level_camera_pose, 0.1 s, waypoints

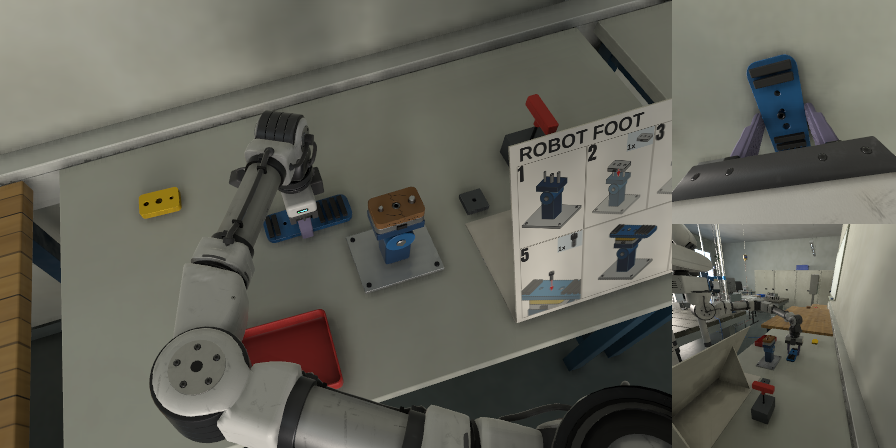R -119 771 467, 0 100 0, -28 0 96, 56. Base. Camera 785, -7 86 50, 100 8 0
R470693367500600500472500596056 B500500500

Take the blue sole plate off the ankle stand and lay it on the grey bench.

R470692367500600500472500596078
